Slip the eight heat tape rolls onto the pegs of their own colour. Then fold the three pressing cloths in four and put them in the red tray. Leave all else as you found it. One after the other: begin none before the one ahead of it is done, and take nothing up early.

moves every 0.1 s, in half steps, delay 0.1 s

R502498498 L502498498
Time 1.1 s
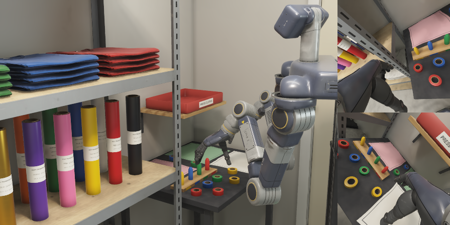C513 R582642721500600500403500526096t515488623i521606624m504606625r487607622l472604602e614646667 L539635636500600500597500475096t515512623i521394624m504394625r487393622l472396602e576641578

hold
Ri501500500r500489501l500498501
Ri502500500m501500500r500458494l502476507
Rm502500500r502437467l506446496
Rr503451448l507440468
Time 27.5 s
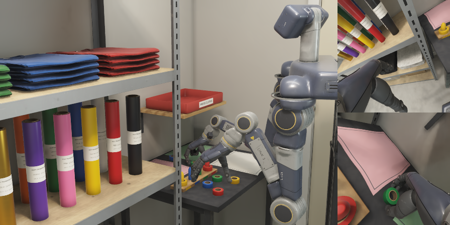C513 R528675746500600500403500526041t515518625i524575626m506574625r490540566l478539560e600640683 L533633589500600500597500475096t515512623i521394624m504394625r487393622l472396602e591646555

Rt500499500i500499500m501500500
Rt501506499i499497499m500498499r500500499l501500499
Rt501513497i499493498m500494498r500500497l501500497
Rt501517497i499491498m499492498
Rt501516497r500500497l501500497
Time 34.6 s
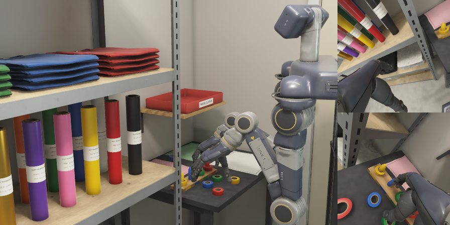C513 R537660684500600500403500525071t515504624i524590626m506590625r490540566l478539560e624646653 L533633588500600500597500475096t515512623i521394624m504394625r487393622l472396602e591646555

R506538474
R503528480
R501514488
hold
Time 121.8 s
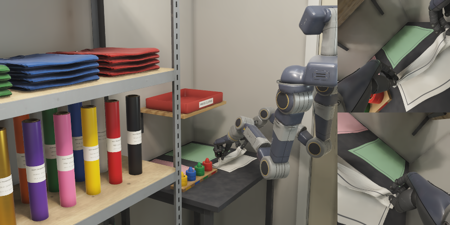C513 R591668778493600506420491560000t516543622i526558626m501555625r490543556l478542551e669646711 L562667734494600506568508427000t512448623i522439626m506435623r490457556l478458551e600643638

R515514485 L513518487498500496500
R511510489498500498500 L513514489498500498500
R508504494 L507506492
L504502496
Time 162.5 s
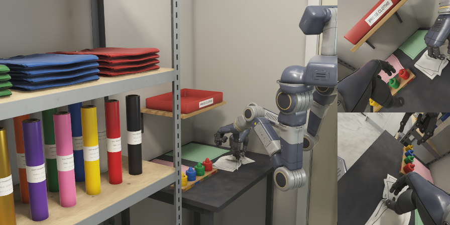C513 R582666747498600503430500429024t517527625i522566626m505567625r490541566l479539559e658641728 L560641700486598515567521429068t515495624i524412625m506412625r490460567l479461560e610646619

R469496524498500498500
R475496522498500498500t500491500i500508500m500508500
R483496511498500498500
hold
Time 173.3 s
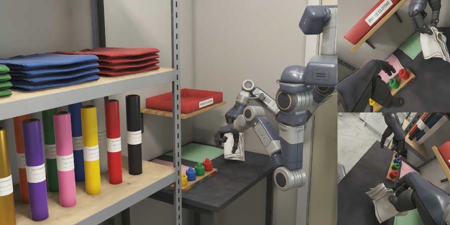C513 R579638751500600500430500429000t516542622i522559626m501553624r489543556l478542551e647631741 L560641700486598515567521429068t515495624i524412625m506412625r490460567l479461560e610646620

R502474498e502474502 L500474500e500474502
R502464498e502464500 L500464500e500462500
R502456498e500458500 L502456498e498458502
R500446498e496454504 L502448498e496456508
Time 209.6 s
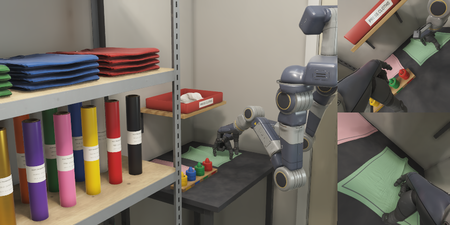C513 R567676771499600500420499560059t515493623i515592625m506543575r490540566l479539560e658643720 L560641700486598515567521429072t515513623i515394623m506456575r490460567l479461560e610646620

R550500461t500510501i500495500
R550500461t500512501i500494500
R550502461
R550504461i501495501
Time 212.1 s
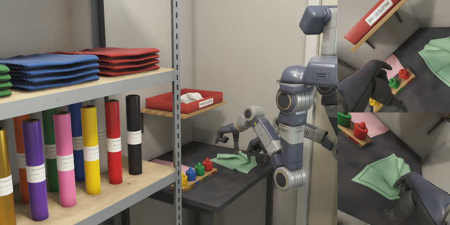C513 R603667742500600500420500560044t515506625i515586626m506543575r490540566l479539560e687644691 L560641700486598515567521429072t515513623i515394623m506456575r490460567l479461560e610646620

R502494500
hold
hold
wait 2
R501500514t500506500i500493500 L513508511498508498500t500493502i499514502
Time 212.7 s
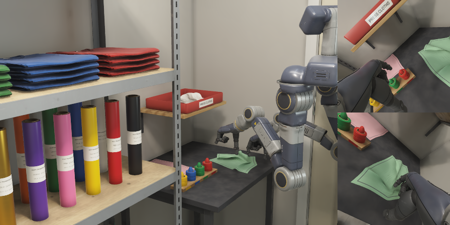C513 R603666742500600500420500560045t515505625i515588625m506543575r490540566l479539560e687644691 L560641700486598515567521429072t515513623i515394623m506456575r490460567l479461560e610646620

R502500532t500510500i500489500 L526518524496514496500t500488502i499519502
R503498548t500510500i500489500 L538526534494522494500i500516501
R506498558t500509500i500488500 L547532541492528495500t500489500i500512500
R506498562t500509500i500488500 L551536543490528495500t500491499i500512500
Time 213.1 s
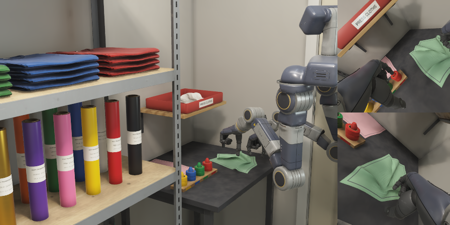C513 R604666751500600500420500560027t515516625i515575626m506543575r490540566l479539560e682645694 L568646707491599512556515418049t515499625i515415625m506456575r490460567l479461560e608646621

R504498564t500509500i500487500 L551540543490528495500t500491499i500512500
R502498564t500511500i500487500 L549544545492526493500t500490500i500512500
R502498564t500512500i500494500 L549550547492524493500t500488500i500512500
R498510560t500507499i500497499 L547558543492520495500t500489500i500512500
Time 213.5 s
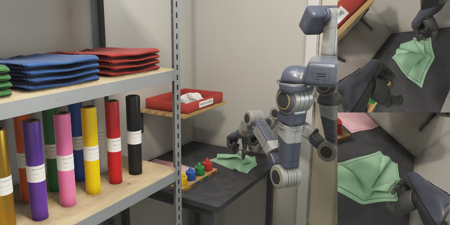C513 R604666766500600500420500560007t515529625i516560626m506543575r490540566l479539560e675646701 L579657717498600505539505408028t515486625i515430626m506456574r490460567l479461560e606646625

R495526554t501509497i502489496m500500499r500500499l500500499 L544564539492514496500t500490500i501512500
R496536534t500503500i500498500l500500499 L530566528494510498500t500490500i501506500
R497538514t501506499i501495499 L513562515498506498500t500489500i501505500
R498534502t502517494i503486494m500500497r500500498l500500498 L504550504t500489500
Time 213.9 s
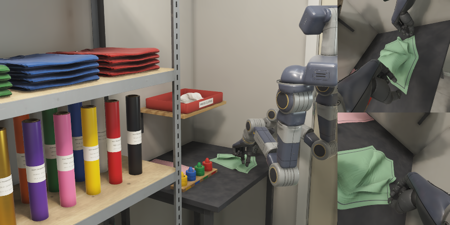C513 R604673774500600500420500560000t515536624i516555625m506543574r490540566l479539559e673646705 L585671723500600500531500405010t515473625i516441626m506456574r490460567l479461560e606646626

R500526500t499500501i499503501m500500501r500500501l500500501 L502538498500500500500t500497499i500505499r500500499
Rt500504499i500497499m500501500r499500500l501500500 L502520496t501488496i502515495m500500498r500500498l500500498
R502504498t501513495i501487495m500500497r500500498l500501498 Lt500497500i500501500m500501500r500500499l499500500
Rt499495501i499504501m500500501r500500501l500500501 L500500500t501490498i502508497m500500499r500500499l500500499
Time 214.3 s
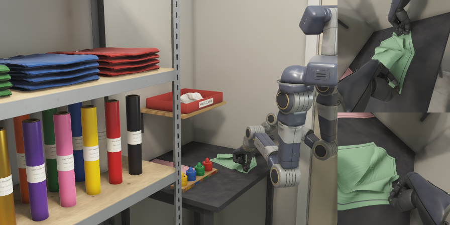C513 R603676774500600500420500560000t516541623i517551624m506544572r490540565l479540558e673646704 L586676723500600500531500405000t515463623i517450624m506457573r490460565l479461559e607646625

Rt499494502m500500502 Lt502483494i503515493m500500497r500500497l500499498
R502502498t499493502i499507502r500500502l500500501 Lt500502501i499497501m500500501r500500501l501500501
R510504493t498493502i499506502l501500500 L504500496t499503502i498492502m500500502
R519504489t498493502 L507500492l500500502
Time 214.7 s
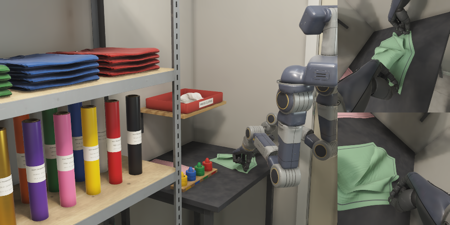C513 R604676774500600500420499560000t515538624i516556625m506544574r490540566l479539559e674646703 L585676723500600500532500405000t515462624i517448624m506457574r490460565l479461559e607646625

R531506482t499493502i499505501 L511500487t500502501i499494501
R541506479 L513502487i499496501
R545508477t500501500i500496499 L517502487
R545508477t501503499i501492498 L517502485
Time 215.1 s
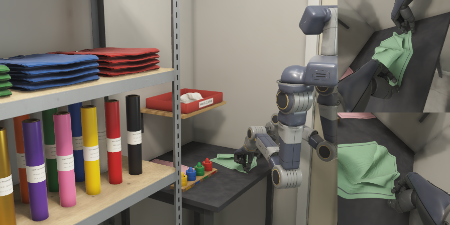C513 R610675770499600501420498559008t514532625i515566627m506544574r490540566l479539559e678646697 L587676721500600500532500405001t515464624i515440626m506456575r490460566l478461560e608646622

R545508475t501504499i501490498 L519504485
R545508475i502489497 L517504485i500503499
R545508475i502488498 L517504487i501504499
R544508473i502489497 L517504487i501505499
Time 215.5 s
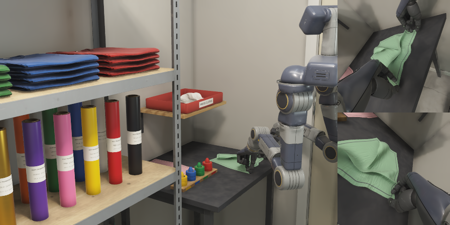C513 R618676766499600501420498560002t515536624i515562626m506544574r490540566l479539559e682644689 L590676719500600501532501405001t515464625i515439626m506456575r490460566l478461560e609646619

R542506473i501489497 L517504487i501505499
R541506475i501490497e508490463 L517502487i501505499
R537506478i501493498 L515502487i501506498
R533506478 L513502487
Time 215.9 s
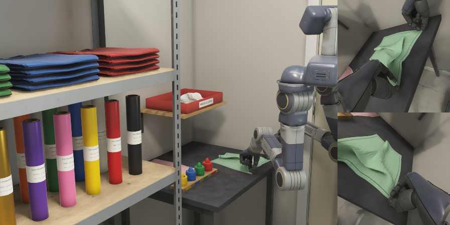C513 R626676761499600501420499560000t515539624i516554624m506544574r490540566l479539559e684642682 L593676716500600500531500405000t515464625i516442626m506456574r490460566l478461560e610646617

R529506482t499497501i500497499 L511500489
R523506487i500498499 L508500494
Rt499496501i500499500 L504500496
Ri500499500 Li500501500
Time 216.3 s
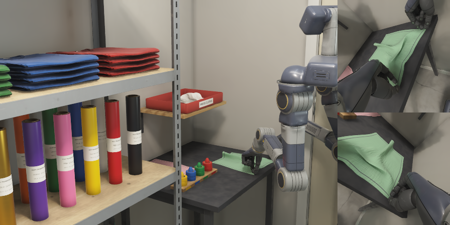C513 R629676759499600501420499560000t515539624i516554625m506544574r490540566l479539559e686641678 L595676715500600500531500405000t515464625i516444625m506456574r490460566l478461560e610646615

Rt500495501i500499500
Ri500501500
R506504498t500495501 L502496500i500500501
R506490498 L500482500
R504474498i499501500 L500468500i500499500
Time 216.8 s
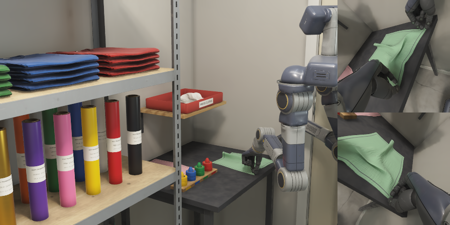C513 R630675759500600500420500560000t515534625i516555625m506544574r490540566l479539559e685641678 L595674715500600500531500405000t515464625i516444626m506456574r490460566l478461560e610646616

R502462500t500501500i500502500 L500460500
R502462500i500502501 L502462500
R502476500t500503500 L502476500i500499500
hold
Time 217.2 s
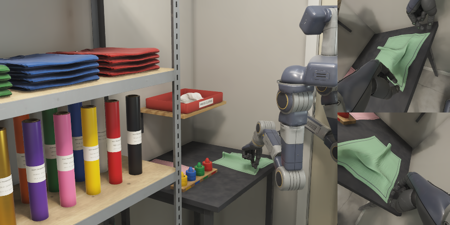C513 R630668759500600500420500560000t515535625i516557626m506544574r490540566l479539559e684642680 L595667715500600500531500405000t515464625i516443625m506456574r490460566l478461560e609646619

R502498498
L502500498
R498498500t500497500i499503500 Lt500504500i499495500
R478492505t500489499i499511499 L502498498500504500500t500512500i499487500
R457486511t500481500i499519500 L500496498500510500500t500520500i499480500
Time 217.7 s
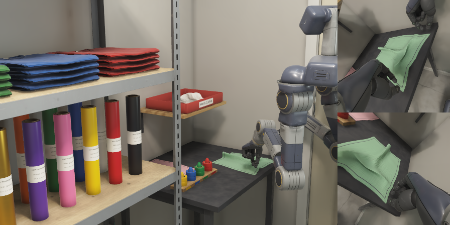C513 R628668760500600500420500560005t515533625i516561625m506544574r490540566l479539559e684643682 L595667715500600500530500405006t515469625i516438625m506456575r490460566l478461560e609646619

R435480516t500476500i499524500 L498494498500514500500t500525500i499475500
R421476519500498500500t500479500i500520500 L500492498500518500500t500519500i500481500
R421478517502490500500 L502492498500520500500
R427482513504480500500 L502492498502520500500
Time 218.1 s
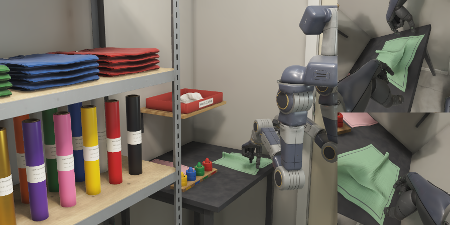C513 R613664764501600500418500557043t515507625i515587626m506544574r490540566l479539559e678646697 L595666715500600500518500402043t515493625i515413625m506456574r490460566l478461560e609646620

R436490508506472500500 L502490498502520500500i500499500
R446496503506468500500 L502490498500520500500
R448498501506468500500 L500490498500520500500
R448498501506468500500 L500492498500520500500
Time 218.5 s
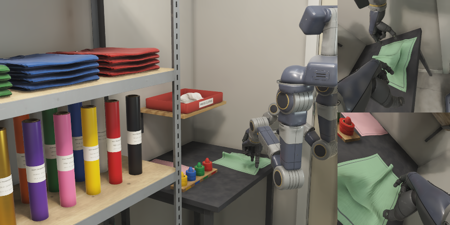C513 R600662766501600504407499537046t515505625i515588625m506544574r490540566l479539559e671646707 L595664715500600500503500400045t515494625i515412625m506456574r490460566l478461560e608646621

R450496503506468498500 L500492498500520500500
R454496505506468498500 L500492500500520500500
R454498505506468500500 L502494502500520500500
R456498505506468502500 L504496504500520500500
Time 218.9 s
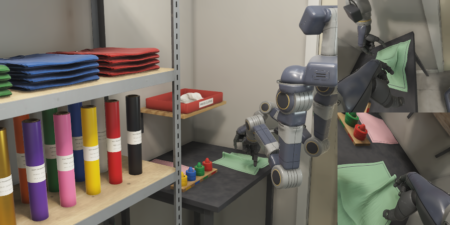C513 R589662768501600509401500514046t515505625i515588625m506544574r490540566l479539559e665645716 L595662715500600500487500401045t515494625i515412625m506456574r490460566l478461560e607646624

R464498502506468502500 L504498504500520500500
R474498500506468502500 L502498504500520500500
R482500499506468504500 L502498506500520500500
R484500501506470506500 L502500506500520500500
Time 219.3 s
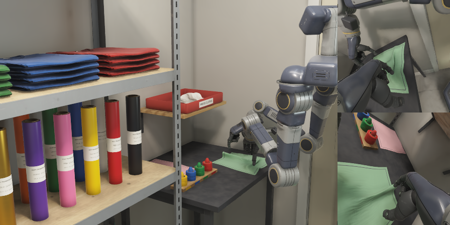C513 R582662769497599513401499489046t515505625i515588625m506544574r490540566l479539559e661643722 L595662717500600500472500404045t515494625i515412625m506456574r490460566l478461560e605646627

R484500503506470506500 L502500506500520500500
R484500503508468504500 L504498506500518500500
R486502501508468504500 L502498506500518500500
R486500501506468504500 L502500508500520500500
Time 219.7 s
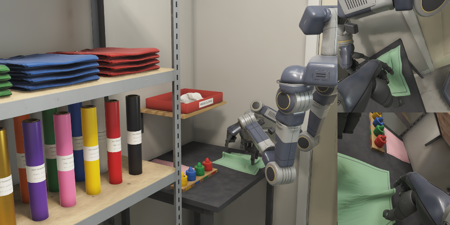C513 R578663770491598518406497466046t515505625i515588625m506544574r490540566l479539559e659642726 L596662718500600500459500409045t515494625i515412625m506456574r490460566l478461560e603645631

R486500499506468504500 L509502517500520500500
R486502499506470504500 L516502527500520500500
R484502501506470504500 L522502539500516500500
R484502501508468504500 L527504546500510500500
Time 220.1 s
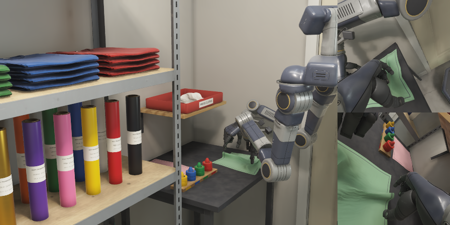C513 R575663770484597519417497445046t515505625i515588625m506544574r490540566l479539559e656639731 L599663724500600499446499416045t515494625i515412625m506456574r490460566l478461560e599644637

R484500501508468504500 L529506548502508500500
R484500501506470504500 L529508546502506500500
R486500503506472504500 L527506540502504500500
R488500503506476504500 L522506533502504500500
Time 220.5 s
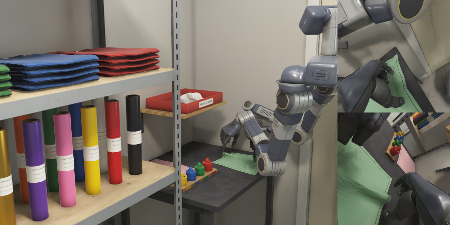C513 R571664771477595520432499427046t515505625i515588625m506544574r490540566l479539559e653636736 L605665735500600500442500418045t515494625i515412625m506456574r490460566l478461560e597641645

R492500500504482502500 L518506525500504500500
R494500498502486502500 L513504517
R496498498502492502500 L508502507
L502498500502502500500
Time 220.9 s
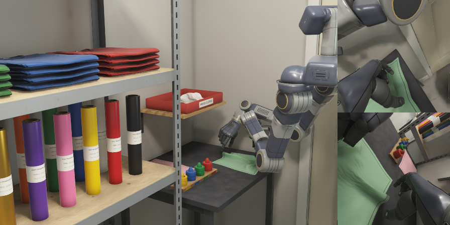C513 R569664772474594520440500420046t515505625i515588625m506544574r490540566l479539559e651635738 L608666739500600499441499419045t515494625i515412625m506456574r490460566l478461560e597640648

hold
hold
hold
hold
R504506500t500507500i500492500 L502506500t500499500i500503500
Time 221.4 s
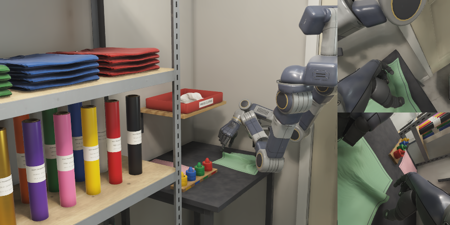C513 R569664772474594520440500420046t515505625i515588625m506544574r490540566l479539559e652635738 L608666739500600500440500420045t515494625i515412625m506456574r490460566l478461560e597640648

R506516502t500511500i500488500 L504512500t500489500i500513500m500500498r500500498l501500498
R506524506t500510500i500488500 L504518500t500498500i500503500m500500499r500499500l501500500
R506526508t500510500i500495500 L502522500t501487499i501511499m500500498r500500498l500500499
R504528506t500507500i500495500 L500524500t500504500i500494500m500500501r500500501l500500501
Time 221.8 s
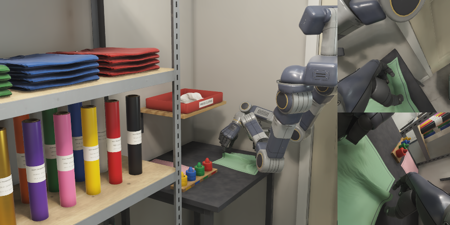C513 R570669773474594520440500420028t515517625i515575625m506544574r490540566l479539559e652635737 L608670740500600500440500420034t515487625i515420625m506456573r490459565l479461559e597640647

R502528502t500505499i500491499m500500499r500500499 L500526498
R502526500t500501500i500497500m500499500r499500500 L500522498
R502524498t501508499i501492499r500500499 L502520498
R502518496t500501500i500502500m500500501r500501500 L504514500
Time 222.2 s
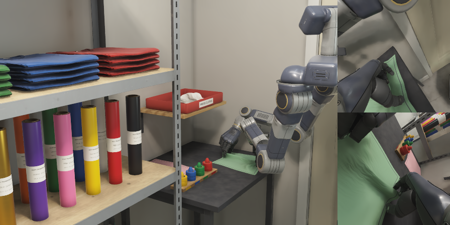C513 R571675774474594520440500420018t515523624i516569625m506543574r490540566l479539559e653636737 L608675740500600500440500420042t515492625i515414626m506456574r490460566l479461560e598640646

R500510496t500499500i499503500 L504508500
R500504498 L502504498
Ri499503501 L500502498
Rt500496501
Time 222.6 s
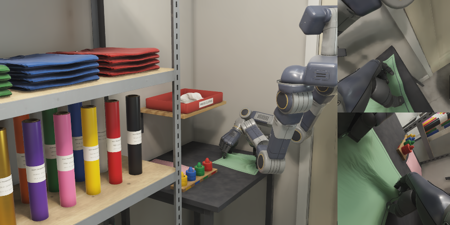C513 R571676773473594520440500420018t515523624i515570625m506543575r490541566l479539559e653636736 L609676740500600500440500420042t515493625i515414626m506456574r490460566l479461560e598640646

Ri500503501 Lt500500499i500499500
Rt500502500i500497500 Lt500498500i500503500
Rt500504500i500495500 Lt500496500i500504500
Rt500505500 Lt500495500i500505500
Rt500505500i500494500 Lt500496500
Rt500505500i500493500 Lt500496500i500505500
